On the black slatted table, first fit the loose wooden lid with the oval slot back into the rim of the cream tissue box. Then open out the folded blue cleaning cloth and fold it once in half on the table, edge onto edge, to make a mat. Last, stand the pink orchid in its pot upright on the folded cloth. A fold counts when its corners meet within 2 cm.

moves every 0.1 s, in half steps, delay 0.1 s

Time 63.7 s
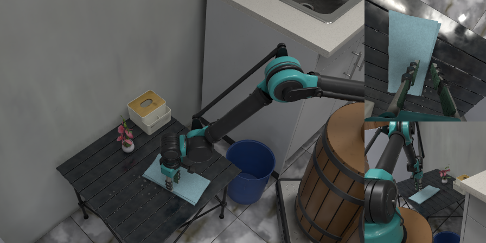C549 R490855475502600503447503415032

R487528504500502500492
R497516505
R503504508500500500484
R504496509
R505496507500500500479
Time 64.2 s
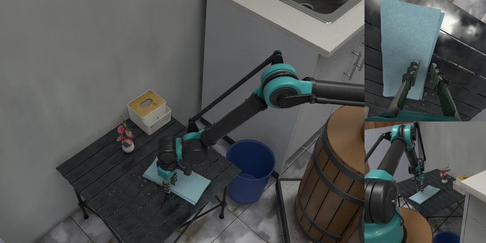C549 R488860477502600503446504416026

R507498508
R507498508502500501495
R506498505
R505498503
hold
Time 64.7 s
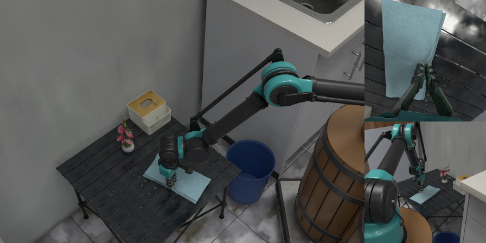C549 R489860479502600503446504416003

hold
R500496500
hold
R502496501497500501500
R503494504491500504500
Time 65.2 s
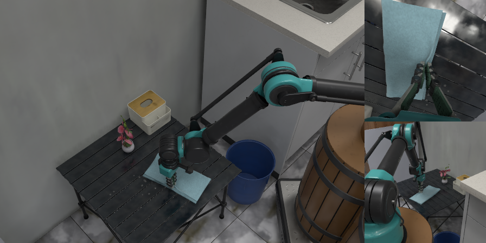C549 R489860479502600503446504416003

R505490507486500511500
R507486508482500513500
R508484511479500514500
R508484511477500515500
R510484512477500515500
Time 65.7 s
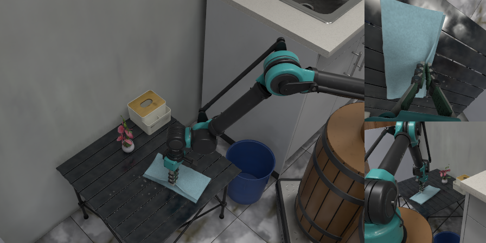C549 R490858481492599488447486416003

R510484512477500515500
R511484514477500513500
R514488521477500513500
R518490530477500515500
R526492538477500513500
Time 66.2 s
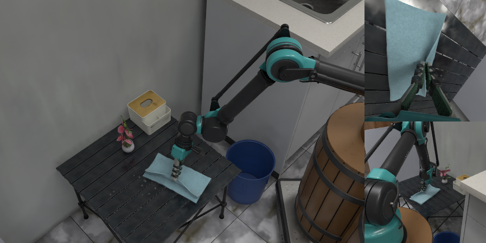C549 R493855486480593468450462422003

R531492545481500511500
R535494554487500507500
R539496560
R538498558
R532498548
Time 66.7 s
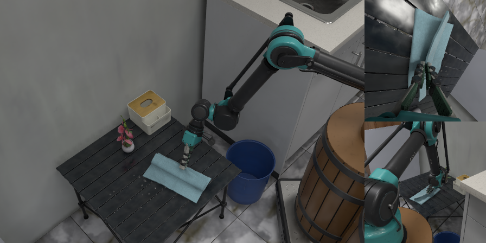C549 R502854500473587458453450427003

R519498528
hold
hold
hold
hold
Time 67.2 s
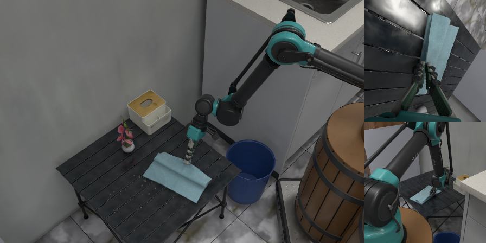C549 R505854505473587458453450427003

hold
hold
hold
R513496518503500499500
R525496540505500498500
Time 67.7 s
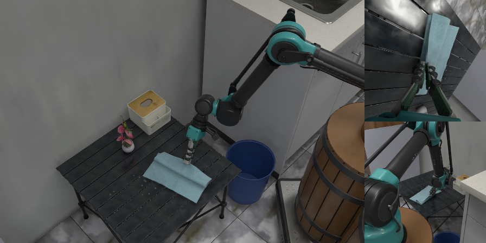C549 R506854505474587458453450427003

R532498552510500494500
R531502554514500491500
R529506549517500489500
R525506542520500488500
R522508536521500486500
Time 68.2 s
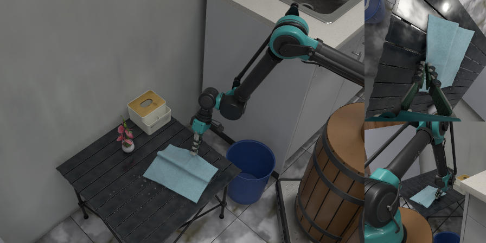C549 R513855518480593468450462422003

R518510531521500486500
R515510528523500487500
R515510523522500489500
R512510520519500489500
R510508516516500490500
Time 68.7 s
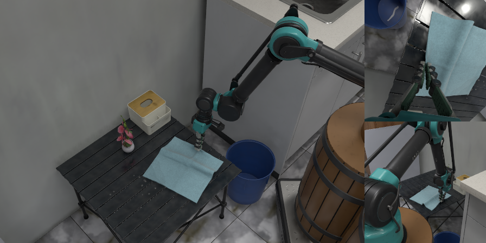C549 R518858526491598485447483417003

R506502510
hold
hold
hold
R504498505501500498515
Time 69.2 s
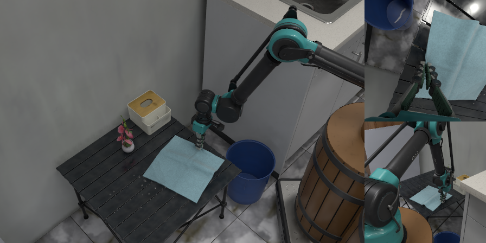C549 R518859528494599491447489416003

R509496509501500498529
R510494512505500498500
R509490514509500496500
R505480507507500495500
R500472500
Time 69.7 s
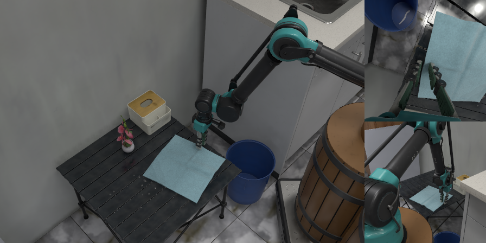C549 R520859531497600495446494416026

R498470495
R500474496
R501482498
hold
hold
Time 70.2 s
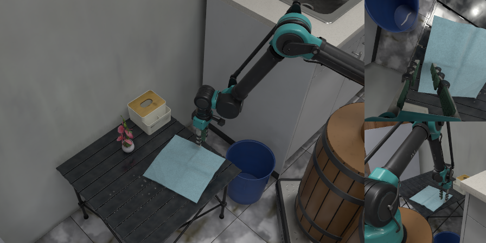C549 R520853530498600495446495416032

hold
R497516501500498500500
R495534502500496500500
R495538502
R498528499502498501492
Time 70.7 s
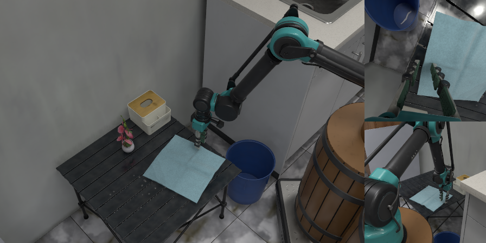C549 R519858530498600495448495415032

R497514496
R496502494500500500484
R496496491
R496496491500500500483
R496498491
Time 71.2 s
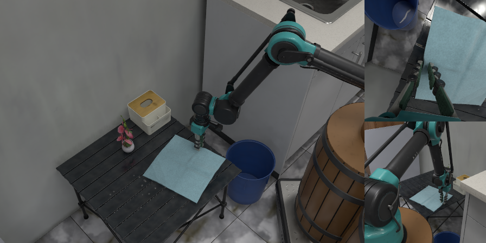C549 R518861529498600496448495415013

R497498492499500502495
R497498492
R498496495500500500500
hold
hold
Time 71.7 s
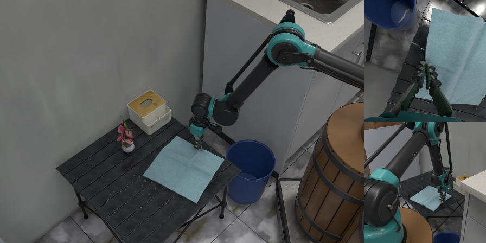C549 R517861527498600495448495415003

hold
R499494497509500496500
R498490495516500490500
R496486491522500489500
R496486491523500487500
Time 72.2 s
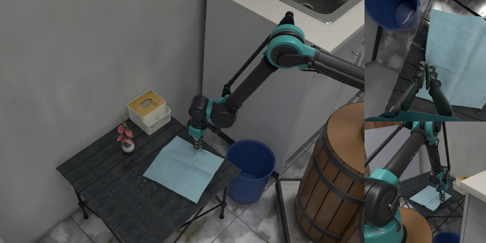C549 R517860527502600503448503415003

R497486492525500486500
R497486492525500486500
R497484492523500485500
R497484492523500485500
R497486492525500486500
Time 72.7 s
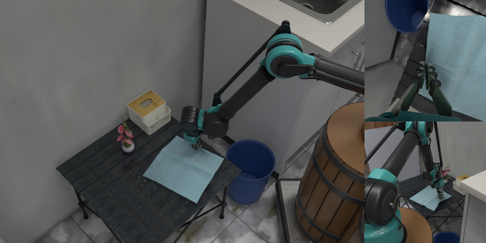C549 R516857525515596524450528418003

R496486491525500486500
R491486482523500485500
R484486474523500485500
R477488461523500487500
R472488450519500489500
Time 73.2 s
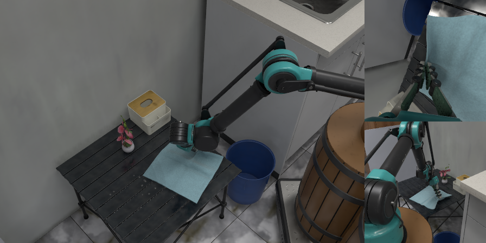C549 R513854520527586544455551427003

R469492446512500495500
R471496451
R482496469
hold
hold
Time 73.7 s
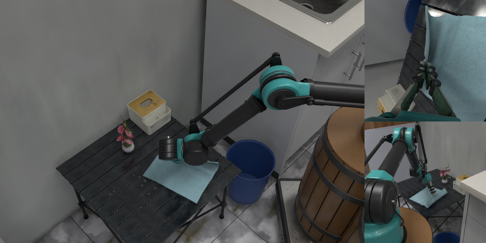C549 R506853509530582549457558431003

hold
hold
hold
hold
R500498500
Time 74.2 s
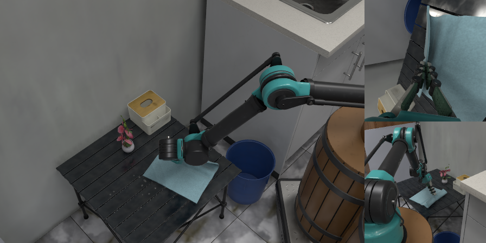C549 R506853509530582549457558430003

hold
hold
hold
hold
hold
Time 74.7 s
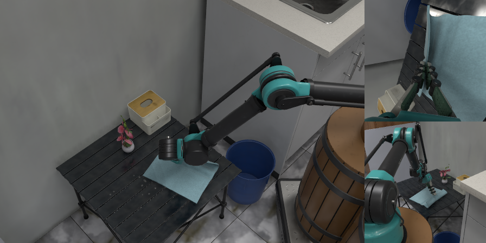C549 R506853509530582549457558430003

hold
hold
hold
hold
hold
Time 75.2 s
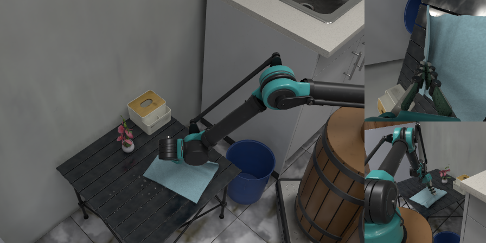C549 R506853509530582549457558430003

R489498478494500504500
R475498456487500507500
R467498442486500509500
R465500441486500509500
R464504439486498511500
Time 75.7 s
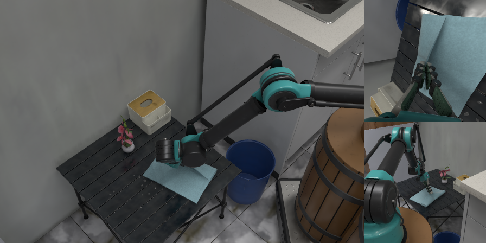C549 R501853500526587543455550426003

R464504439485498512500
R468504443483500516500
R473504452482500518500
R479504462485498517500
R484502469487498516500
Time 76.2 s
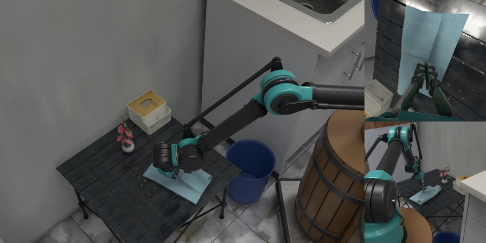C549 R492855486515594530450533420003

R491500482
hold
hold
hold
hold
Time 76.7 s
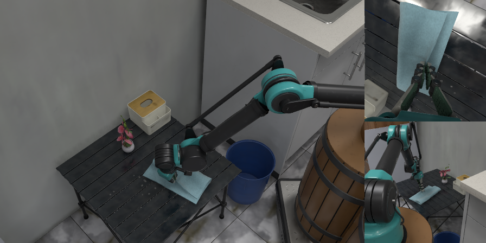C549 R490856482509596526449527418003

R506480510494500499500
R511460519487500498500
R511448522487500500500
R510444516488500501500
R506444510490500502500
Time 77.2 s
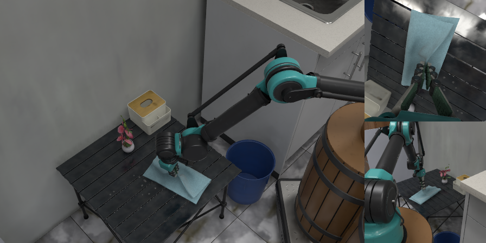C549 R492848486510598519449521416003

R504450505
R502470501497500501500
R501488498
hold
hold
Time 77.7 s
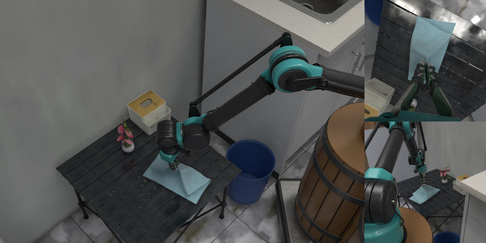C549 R492840487509598515449518416003

hold
hold
hold
hold
hold
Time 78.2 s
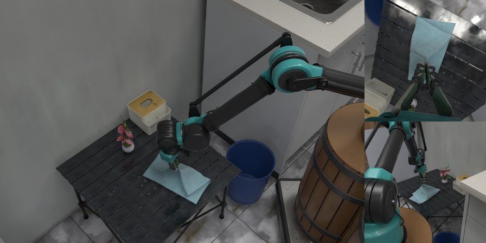C549 R493840487509598515449518416003

hold
hold
hold
hold
hold
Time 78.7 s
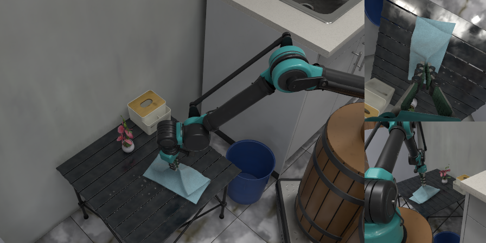C549 R493840487509598515449518416003

R499500497507500499500
R497504492515500497500
R497506489519500494500
R496508491522500493500
R497508489522500493500
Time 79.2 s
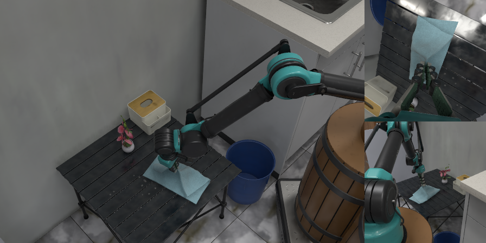C549 R492841486512596525450528418003

R497508489521500495500
R496506491521500495500
R497504492518500496500
R498502495511500497500
hold
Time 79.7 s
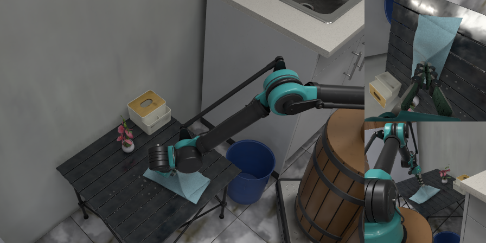C549 R491844483517589541452544424003

hold
hold
R498508495493500501500
R495518488486500502500
R494524486483500503500
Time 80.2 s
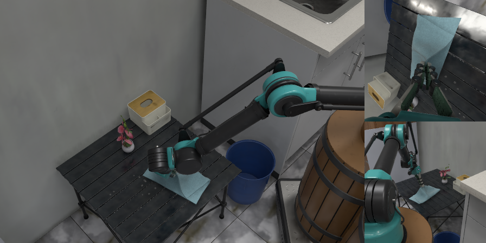C549 R490845482517591539452542423003

R493524483480502503500
R494524486480502503500
R497522489481500506500
R497520492482500509500
R499520493482500509500
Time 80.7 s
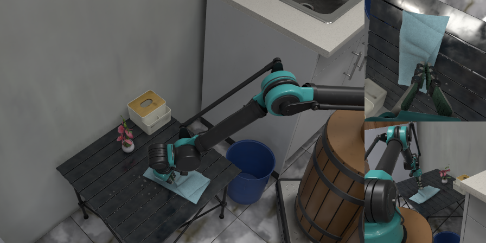C549 R489853479514596523450527418003

R499520493484500510500
R498520495483500511500
R499518497483500511500
R499516502485500508500
R500508500491500504500
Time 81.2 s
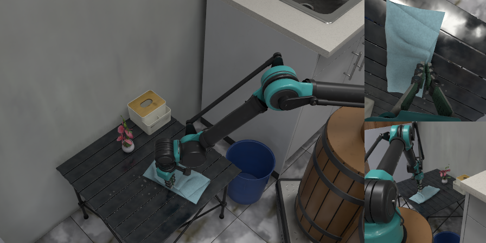C549 R488859478505599509448510415003

hold
hold
hold
R499498497500500500515
R496496494500500500525
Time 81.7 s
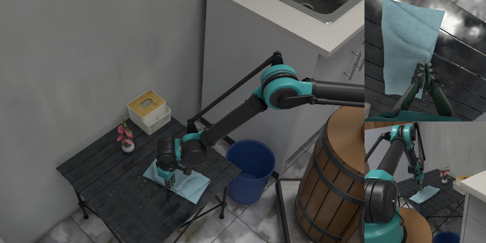C549 R488859478504600506448507415003

R496494491
R496490491
hold
hold
hold
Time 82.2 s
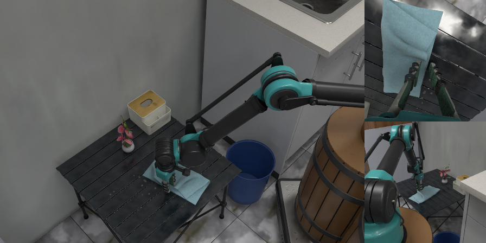C549 R487859476504600506448507415028

hold
hold
hold
R501470498
R503444499499498502500
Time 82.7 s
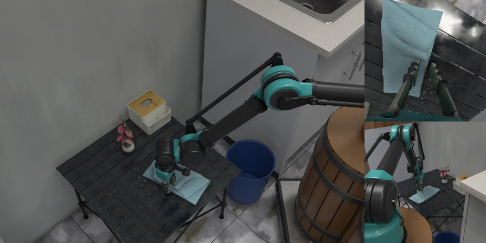C549 R487858476504600506448507415028

R508440497499488502500
R513452496500478500500
R518470491498470499500
R521486490498464499500
R521494490498462499500
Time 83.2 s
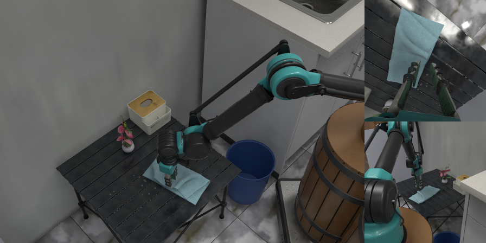C549 R490847475503600505464506407028

R521494490498464499500
R521494490498464499500
R521496490500462500500
R522496491499462502500
R522498493497464501500
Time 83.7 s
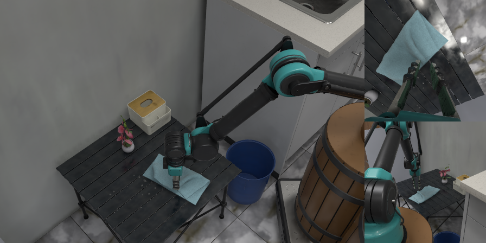C549 R495846472501600505498505400028

R520500492498464499500
R521504490500464500500
R522506489500464500500
R521506490500462500500
R521506490498462499500
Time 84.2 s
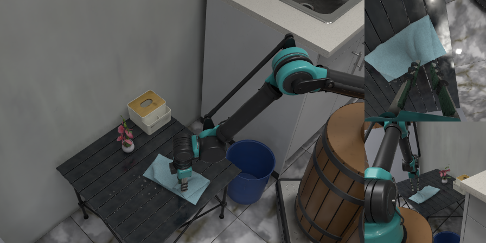C549 R500848470499600504532504405028

R522506491498464499500
R521506490500464500500
R521506490500464500504
R517504493500470500500
R513504496500478500500
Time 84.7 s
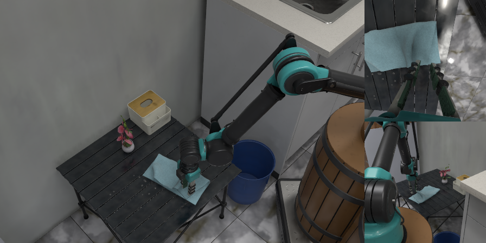C549 R506850468498600503561503421028

R506500496500488500500
hold
hold
hold
hold
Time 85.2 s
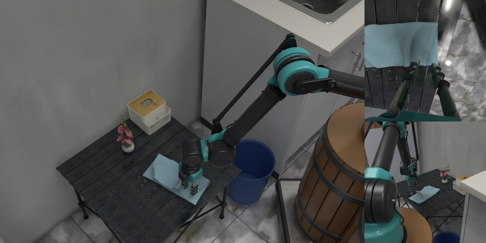C549 R507851467498600503567503426032

R503498499
hold
hold
hold
R497520501
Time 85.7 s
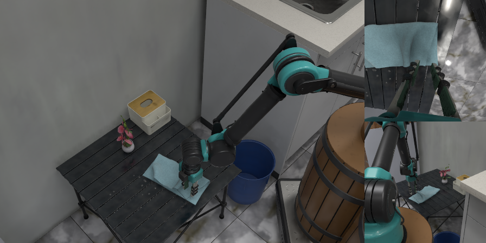C549 R507851467498600503567503426032

R496540500500502500500
R496544500500504500500
R498534499500502500492
R496518503
R495502506499500502484
